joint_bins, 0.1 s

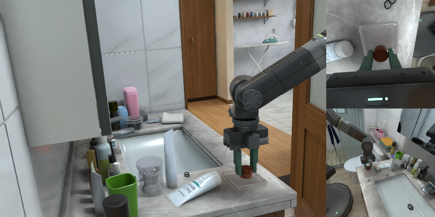R joints 65 38 83 0 59 -110, 218 -488 43, 0 0 -100, -71 71 0, 35. Torso joints 395. Camera 985 -260 440, -82 -52 -26, -52 85 -8

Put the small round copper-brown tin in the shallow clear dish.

128 129 129 128 126 128 58 128
